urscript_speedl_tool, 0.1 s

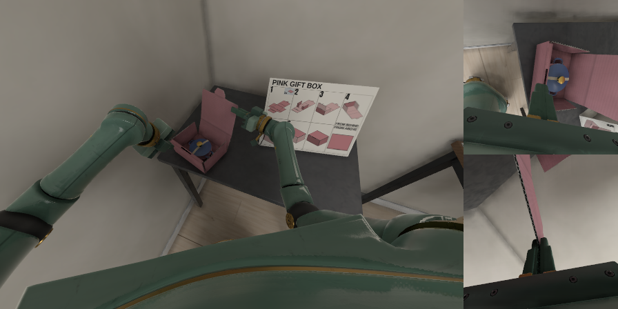R 13 414 504, -79 0 61, -59 -29 -75, 2. L -222 438 338, 7 91 42, 64 -36 68, 0. Base. Camera 1462, 0 82 57, 100 0 0

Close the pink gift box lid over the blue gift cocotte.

speedl(in_tool([0.002, 0.041, 0.001, 0.01, 0.00, -0.45]), a=5) # right
rq_move(254) # right
speedl(in_tool([0.000, 0.000, 0.000, 0.00, 0.00, 0.00]), a=5) # left
rq_move(253) # left
set_base([0.000, 0.000, 0.00])
